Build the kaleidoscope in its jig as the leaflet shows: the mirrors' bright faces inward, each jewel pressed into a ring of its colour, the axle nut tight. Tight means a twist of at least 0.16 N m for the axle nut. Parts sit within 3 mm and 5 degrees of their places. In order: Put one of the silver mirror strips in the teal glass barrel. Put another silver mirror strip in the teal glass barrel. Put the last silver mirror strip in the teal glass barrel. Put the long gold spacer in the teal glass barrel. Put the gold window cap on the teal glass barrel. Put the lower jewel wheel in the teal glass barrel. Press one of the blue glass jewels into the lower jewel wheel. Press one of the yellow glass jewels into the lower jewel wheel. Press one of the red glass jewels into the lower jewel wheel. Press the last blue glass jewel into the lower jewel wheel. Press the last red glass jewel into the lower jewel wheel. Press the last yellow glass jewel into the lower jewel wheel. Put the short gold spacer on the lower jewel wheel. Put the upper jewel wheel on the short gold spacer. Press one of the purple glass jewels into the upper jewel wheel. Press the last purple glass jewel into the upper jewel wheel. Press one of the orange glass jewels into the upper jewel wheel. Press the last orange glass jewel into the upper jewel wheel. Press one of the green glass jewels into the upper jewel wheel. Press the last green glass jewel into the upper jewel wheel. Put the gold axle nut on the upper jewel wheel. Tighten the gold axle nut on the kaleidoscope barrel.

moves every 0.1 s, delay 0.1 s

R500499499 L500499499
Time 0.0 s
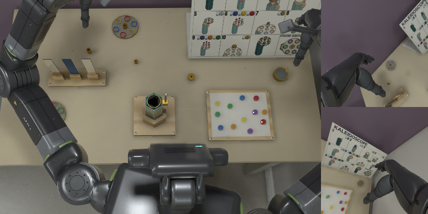C573 R590688352500600500524500597096t515488623i521606624m504606625r487607622l472604602e627691286 L457686376500600499474499403096t515512623i521394624m504394625r487393622l472396602e409699330

B495502500
B484507500
B469514500
B458519500
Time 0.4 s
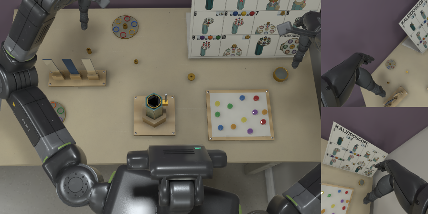C573 R587689348500600500524500597096t515488623i521606624m504606625r487607622l472604602e623690280 L454687371500600498474498403096t515512623i521394624m504394625r487393622l472396602e404699325

B454521500
B458519500
B468514500
B484507500
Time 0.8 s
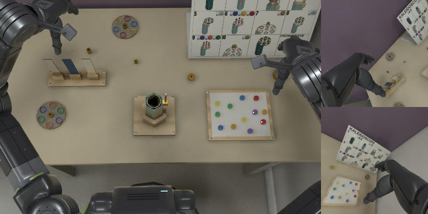C573 R574686331501600501524499597096t515488623i521606624m504606625r487607622l472604602e613690268 L440686355501600499474500403096t515512623i521394624m504394625r487393622l472396602e394699312

hold
hold
hold
hold
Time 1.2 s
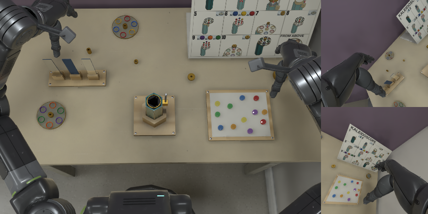C573 R574688332500600500525500597096t515488623i521606624m504606625r487607622l472604602e610691265 L441687355500600498474498403096t515512623i521394624m504394625r487393622l472396602e392699309

hold
hold
L501499499
hold
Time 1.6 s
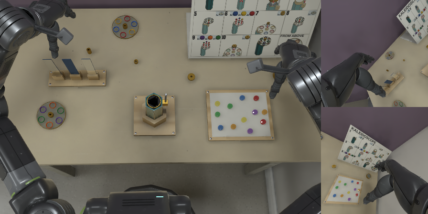C573 R573687331501600500524500597096t515488623i521606624m504606625r487607622l472604602e610690265 L440686354500600499474499403096t515512623i521394624m504394625r487393622l472396602e392699309

hold
hold
R500497498 L500497498
R500490497e501487494 L499490497e501492498
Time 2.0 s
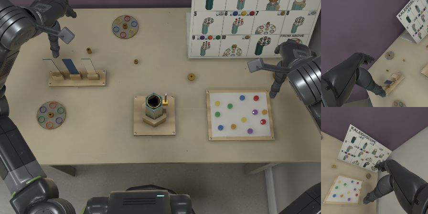C573 R573688331500600500524500597096t515488623i521606624m504606625r487607622l472604602e610691265 L440686354500600499474499403096t515512623i521394624m504394625r487393622l472396602e392699309

R499480496501500500500e500474488 L500480496501500500500e501484496
R499473496e499467486 L500473496e503478496
R500475497e497470490 L500475497e507480499
R502479500e497474493 L501479501e508483500
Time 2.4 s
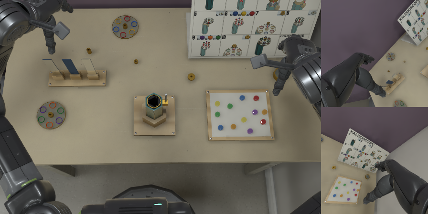C573 R573679330501600501524499597096t515488623i521606624m504606625r487607622l472604602e610681261 L440678353500600500474500403096t515512623i521394624m504394625r487393622l472396602e393693308

R501487503e498479493 L501486503e504486498
R501497502499500500500e500487494 L501496502499500500500e500492496
R501500500
hold
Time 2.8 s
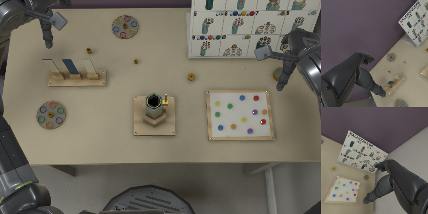C573 R573675331501600500524500597096t515488623i521606624m504606625r487607622l472604602e610672257 L440673354500600499474499403096t515512623i521394624m504394625r487393622l472396602e394687307

hold
hold
hold
Li499500500m500507500r500502500
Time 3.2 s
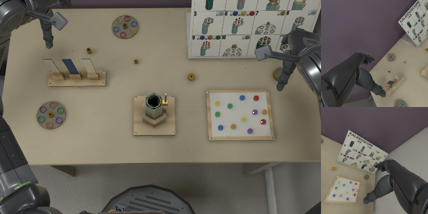C573 R573675331501600500524500597096t515488623i521606624m504606625r487607622l472604602e610672258 L440674354500600499474499403096t515512623i521394624m504394625r487393622l472396602e394687307

Li497500500m500533494r500520501l501508504
Li495500500m501556473r501552487l503537506
Li495500500m502552457r502563458l507561486
Lm502529460r502543447l507555457
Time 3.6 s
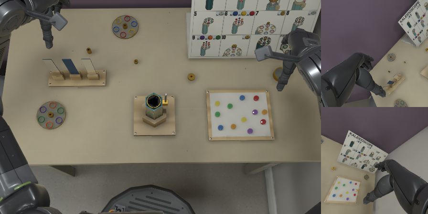C573 R573675331501600500524500597096t515488623i521606624m504606625r487607622l472604602e610672258 L440674354500600499474499403076t515512623i517395624m505448601r488445608l474434608e394687307

R500499499 Lr502515460l504527453
Lm500502491r501502486l501504471
Lm500500494r500500498l500500493
Lm500500496r500500497l500500497
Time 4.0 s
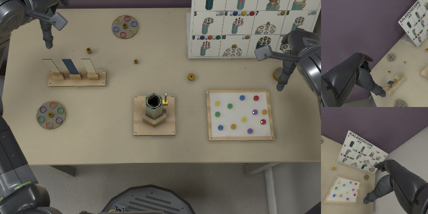C573 R573675331501600500524500597096t515488623i521606624m504606625r487607622l472604602e610672258 L440674354500600499474499403072t515512623i515395624m506457578r490460570l479461562e394687307

Lr500500498l500500498
Lr500500498
Lr500500498
Lt500498501i500506502
L499506500500499500500t500493502i500513502e494502497
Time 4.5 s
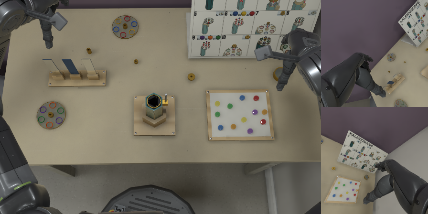C573 R573675331501600500524500597096t515488623i521606624m504606625r487607622l472604602e610672258 L440674354500600499474499403072t515512623i515395624m506456574r490460567l479461560e394687307

L497515501500498500500t500488501i500516501e486504492
L494527502500496500500t500487501i500512500e478507486
L492534504501494500500t500490500i500509500e476511483
L491541505500493500500i500511500
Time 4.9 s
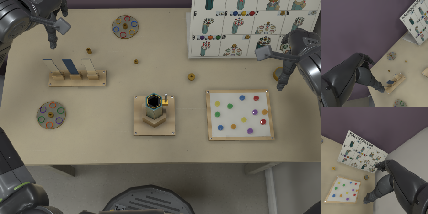C573 R573675331501600500524500597096t515488623i521606624m504606625r487607622l472604602e610673258 L439682355500600499478499402050t515499626i515412625m506456574r490460566l479461560e389689304

L491543505500493500500t500497498i500512500
L492543504500493500500t500492499i500511499
L492542504501493500500t500489500i500512500
L491541504501493500500t500488500i500505500
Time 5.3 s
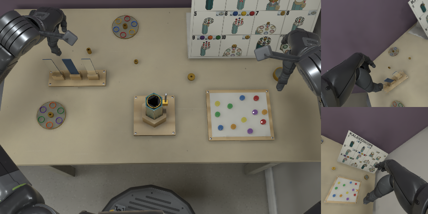C573 R573675331501600500524500597096t515488623i521606624m504606625r487607622l472604602e610673258 L435703358500600499489499401033t515490624i515427625m506457574r490460566l479461560e380698296

L491541504500494500500t500489500i500504500
L492537504500494500500t500490500i500503500
L494532503500495500500t500497500i500502500
L496524502500496500500t501490498i502514497m500500498r500499499l500500499
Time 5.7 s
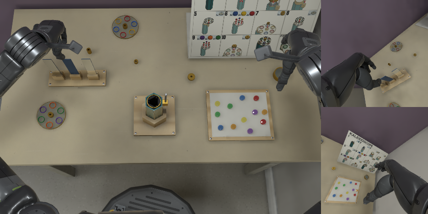C573 R573675331501600500524500597096t515488623i521606624m504606625r487607622l472604602e610673258 L431717360500600499497499400020t515479624i515431625m506457574r490460566l479461560e377702291

L496518501500497500500t500498500i500501500m500499500r500499500l500499500
L498509500t500496500i499499500m500500501
L499503499t500490498i500507498m500500499r500500499l500500499
L500499499t499501500i499498500m500500501r500501500l501500500
